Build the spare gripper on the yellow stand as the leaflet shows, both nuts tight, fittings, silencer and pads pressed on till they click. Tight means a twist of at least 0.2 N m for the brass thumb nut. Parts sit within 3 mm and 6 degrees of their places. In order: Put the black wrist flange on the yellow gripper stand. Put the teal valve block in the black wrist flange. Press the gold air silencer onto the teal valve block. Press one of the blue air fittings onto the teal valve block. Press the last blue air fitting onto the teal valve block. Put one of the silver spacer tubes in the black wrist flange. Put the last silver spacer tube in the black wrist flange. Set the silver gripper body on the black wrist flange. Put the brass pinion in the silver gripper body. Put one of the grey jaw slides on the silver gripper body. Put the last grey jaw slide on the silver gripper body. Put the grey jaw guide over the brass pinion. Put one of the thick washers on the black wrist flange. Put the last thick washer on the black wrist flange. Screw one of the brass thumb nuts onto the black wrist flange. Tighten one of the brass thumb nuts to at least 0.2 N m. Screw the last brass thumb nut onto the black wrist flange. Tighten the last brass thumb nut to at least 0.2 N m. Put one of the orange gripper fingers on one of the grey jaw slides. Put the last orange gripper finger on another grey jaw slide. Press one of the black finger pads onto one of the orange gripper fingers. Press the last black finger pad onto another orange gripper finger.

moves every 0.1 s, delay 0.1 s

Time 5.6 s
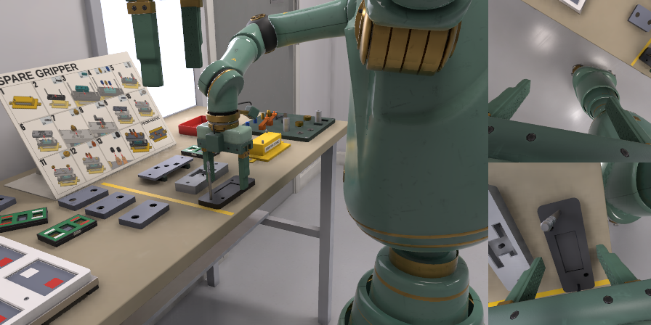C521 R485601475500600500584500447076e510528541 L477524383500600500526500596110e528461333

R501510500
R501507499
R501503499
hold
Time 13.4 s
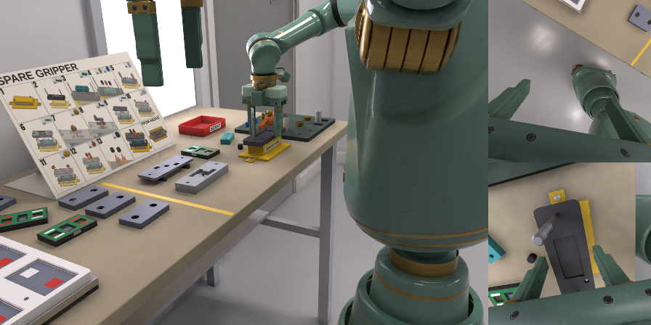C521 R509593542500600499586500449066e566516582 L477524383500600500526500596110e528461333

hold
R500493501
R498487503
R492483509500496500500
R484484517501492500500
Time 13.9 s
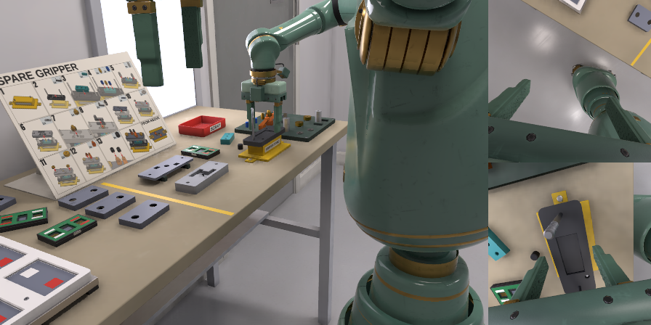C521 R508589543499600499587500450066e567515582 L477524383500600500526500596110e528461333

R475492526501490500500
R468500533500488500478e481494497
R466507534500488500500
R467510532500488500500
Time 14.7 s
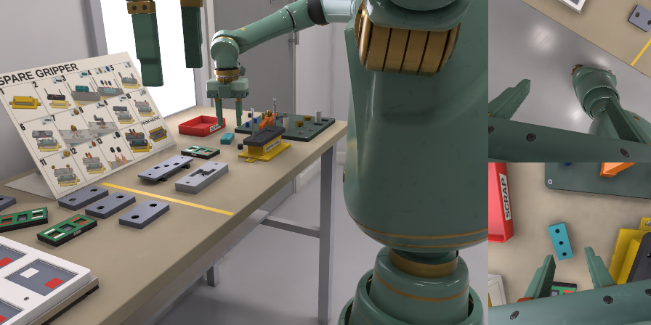C521 R484593566500600499598500480044e552514579 L477524383500600500526500596110e529461333

R497506504500499500500
hold
hold
hold
R500507500501501501500
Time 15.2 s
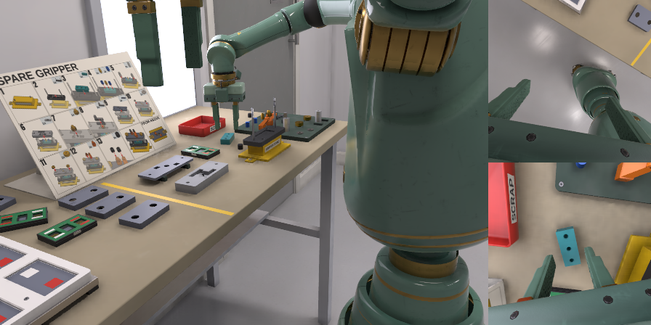C521 R482595567501600499598499482044e550516578 L477524383500600500526500596110e529461333

R500514500
R501516500500501500500
R501514500
R500510500
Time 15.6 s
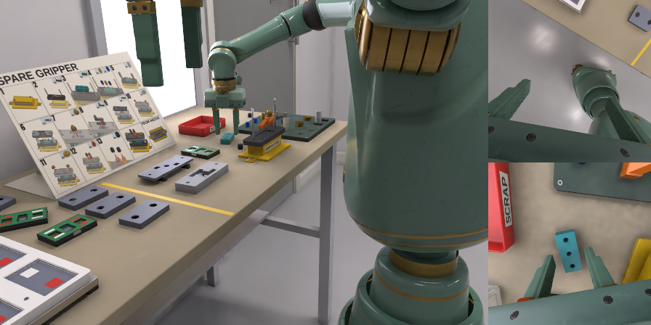C521 R482601568500600500598500480044e549519577 L477524383500600500526500596110e528461333

R500507500
R500504500
hold
hold
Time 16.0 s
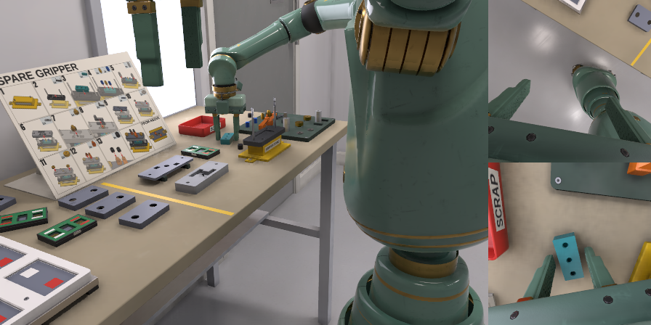C521 R482604568500600500598500480044e548520577 L477524383500600500526500596110e529461333

R501499500500500500475
hold
hold
hold
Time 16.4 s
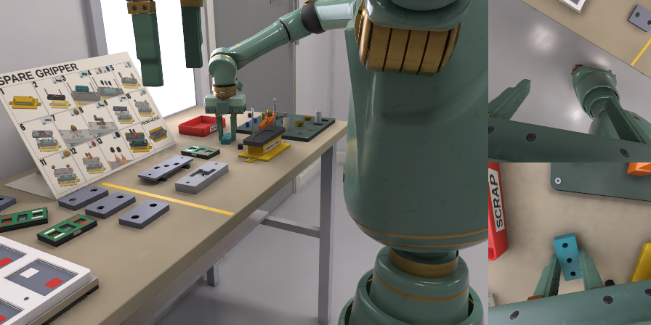C521 R482604568500600500598500480028e548520577 L477524383500600500526500596110e528461333

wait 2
R501491499
R504481496500501500500
R512472487500505500500
R521468478500509500500
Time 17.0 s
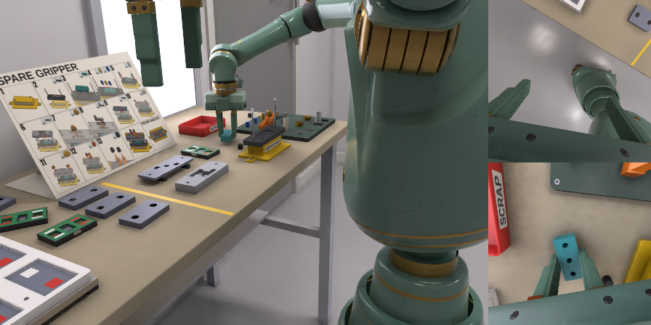C521 R483600567500600500598500480028e550518578 L477524383500600500526500596110e528461333

R528470471500511500500
R532474467499511499500
R533480465499512499500
R531486466499512499500
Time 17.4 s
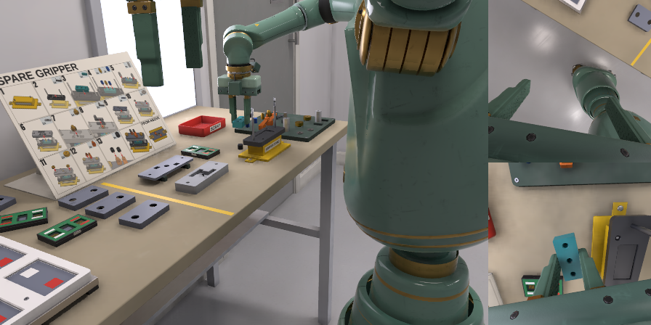C521 R496586554499600500593501463028e562513581 L477524383500600500526500596110e528461333

R528494470499511499500
R523501476500509500500
R514507485500506500500
R506511493
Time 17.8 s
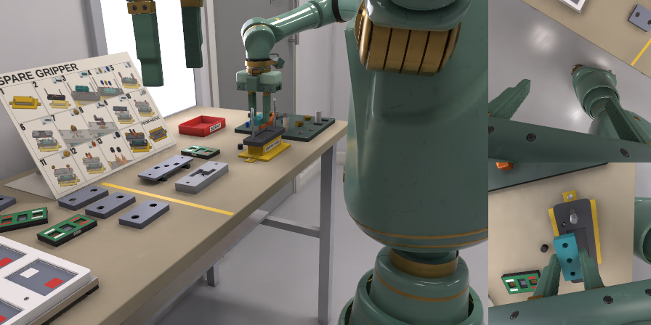C521 R508585542499600500586501450028e566514582 L477524383500600500526500596110e528461333

R502511498
R501509500
R500505501
R500501500
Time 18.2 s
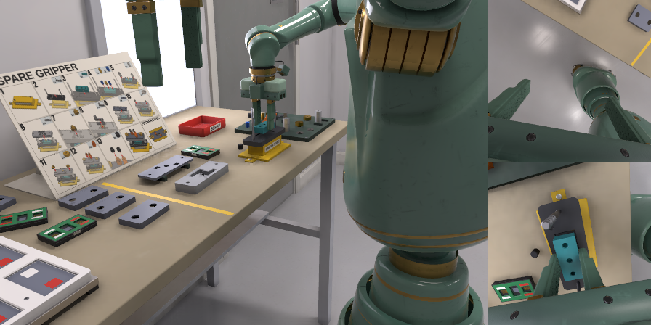C521 R508589541500600500586500449028e566515582 L477524383500600500526500596110e528461333

hold
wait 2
R501501500
R501502500
R501502500
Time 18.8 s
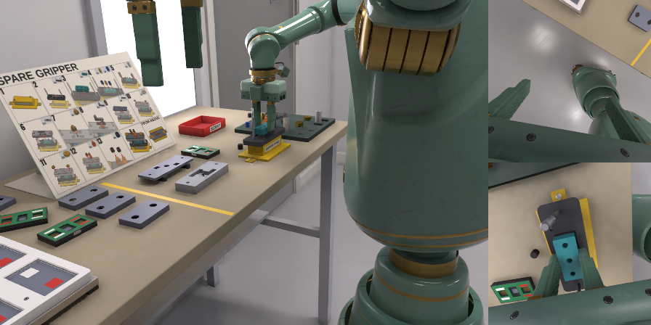C521 R508589541500600500586500449028e566515582 L477524383500600500526500596110e529461333

R501502500
R500503500
R500503499
R500502499
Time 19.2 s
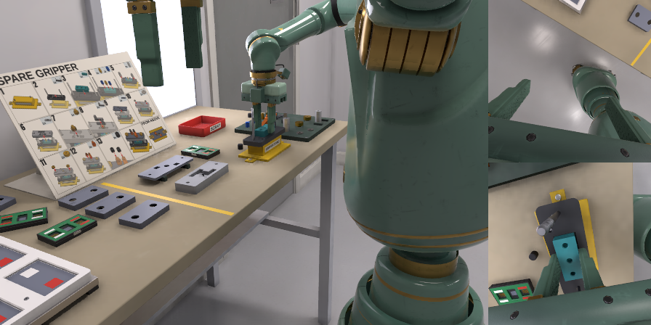C521 R509591541500600500586500449028e566516582 L477524383500600500526500596110e529461333

R501503500
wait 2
R501500500
R501500501500499500514
R500500500500499500509
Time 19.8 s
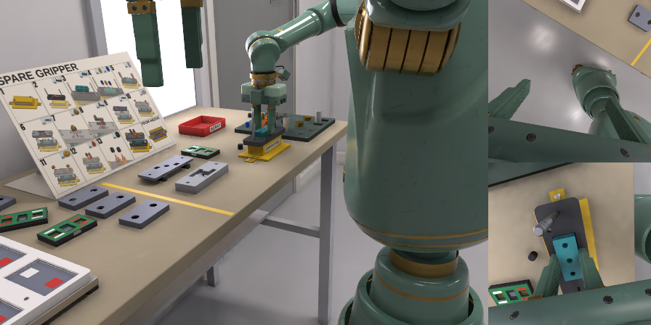C521 R509592541500600500586500449028e566516582 L477524383500600500526500596110e528461333

R500499500
hold
hold
hold
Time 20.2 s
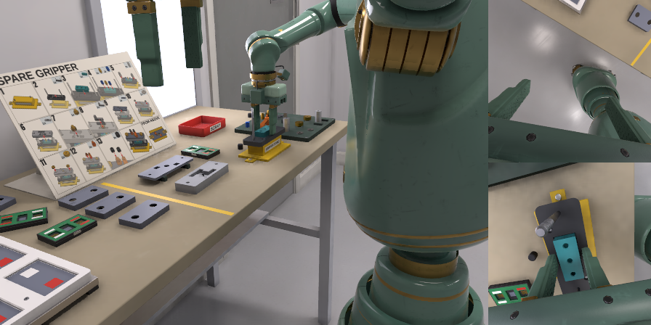C521 R509591541500600500586500449037e566516582 L477524383500600500526500596110e528461333

R501491500e501493500
R500479500
R500466503
R500456509
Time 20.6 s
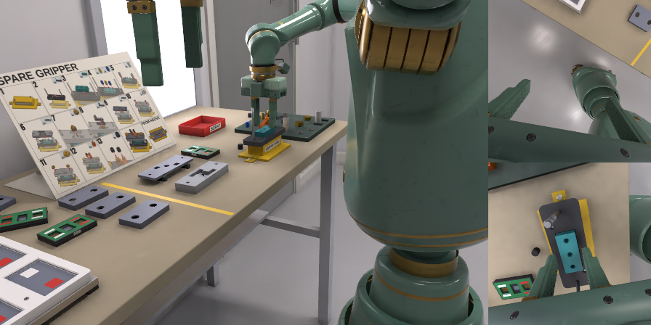C521 R509583542499600500586501449037e567512582 L477524383500600500526500596110e528461333

R501455520
R502460532500501499489
R501470544
R501481553
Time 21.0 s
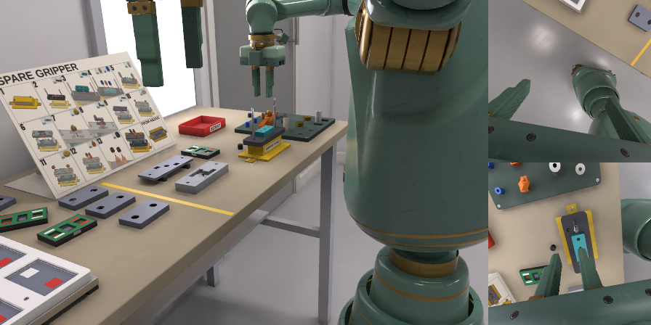C521 R509566555500600500586500449026e576509583 L477524383500600500526500596110e528461333

R502492556
R502499556
R503508555
R504515553
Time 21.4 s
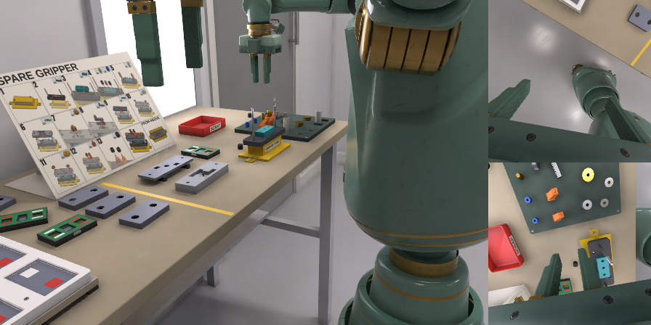C521 R508564576500600499586500449026e580510583 L477524383500600500526500596110e528461333

R504520551
R504524550
R504529548
R505533544
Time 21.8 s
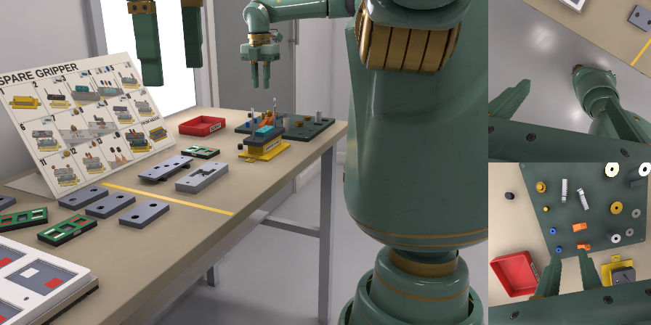C521 R509573598500600499586499449026e580512583 L477524383500600500526500596110e528461333

R504536539e483503501
R502536531
R501528519
R501521509
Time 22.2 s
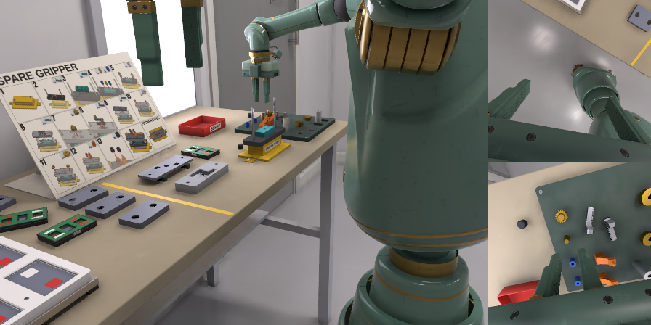C521 R510590614500600499586499449026e572514583 L477524383500600500526500596110e528461333

R501511503
hold
hold
hold
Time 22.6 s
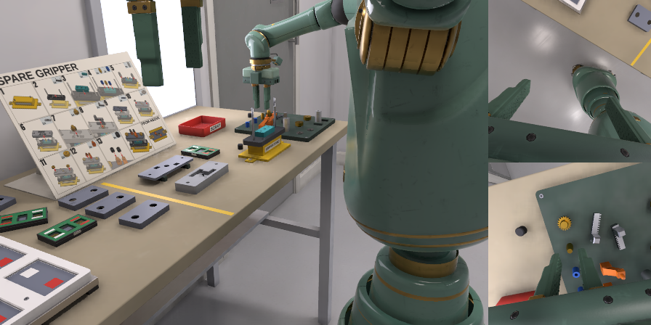C521 R510593615500600500586500449026e571515583 L477524383500600500526500596110e528461333

R501507500
R502514499
R501516499
R499514500
